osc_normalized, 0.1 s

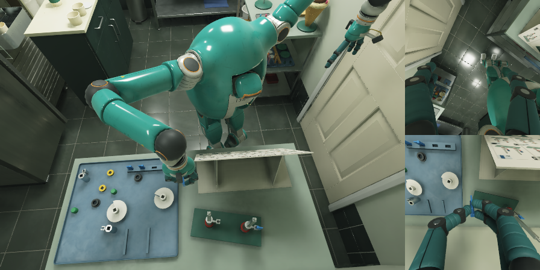R 352 -460 286, 1 1 -100, 43 90 1, 0, tips 0 -9 144, 12 6 146, -12 9 146. L 300 321 360, 0 0 -100, 0 -100 0, 126, tips 0 75 145, 12 -74 147, -12 -74 147. Base. Camera 584 -516 939, -44 26 -86, 55 83 -3

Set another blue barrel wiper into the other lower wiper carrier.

[0.048, 0.024, 0.015, -0.003, -0.006, -0.103, 1.00, 0.000, 0.000, 0.000, 0.000, 0.000, 0.000, 0.000, 0.000, 0.000, 0.000, 0.000, 0.000, 0.000, 0.000, 0.000, -1.00, 0.000, 0.000, 0.000, 0.000, 0.000, 0.000, 0.000, 0.000, 0.000, 0.000, 0.000, 0.000]
